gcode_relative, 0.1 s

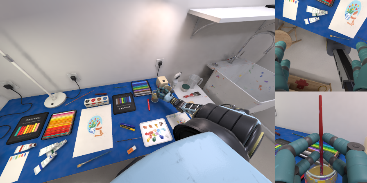R 451 -488 145, 99 14 0, 14 -99 0, 3, tips 19 -10 131, 19 9 131, -19 10 131, -19 -10 131. L 465 327 524, 0 0 -100, 0 -100 0, 112, tips 19 66 131, 19 -66 131, -19 -66 131, -19 66 131. Base. Head -34 49. Camera 117 -45 732, 54 -37 -75, -56 -83 0

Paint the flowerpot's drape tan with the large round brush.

T1 G91 G1 X4.1 Y0.0 Z0.0 A0.0 B0.0 C0.0 S0.2
